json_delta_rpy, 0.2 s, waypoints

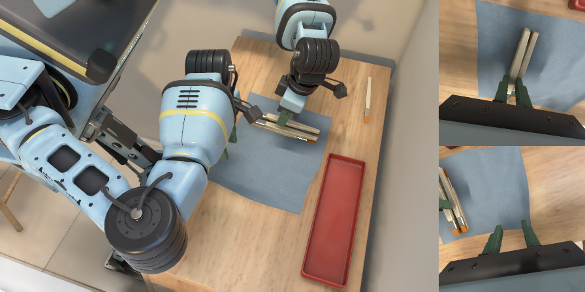R 403 -96 80, 17 -2 -98, -12 -99 0, 40. L 501 56 36, -20 3 -98, -13 -99 0, 15. Base. Camera 537 -609 771, -17 58 -79, 96 27 -1

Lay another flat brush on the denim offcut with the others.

{"right": {"position": {"x": 0.0, "y": 0.0, "z": -0.1}}, "left": {"position": {"x": 0.6, "y": 0.2, "z": -2.8}, "rotation": {"roll": -0.1, "pitch": 0.4, "yaw": 0.0}, "grip": 0.00}}
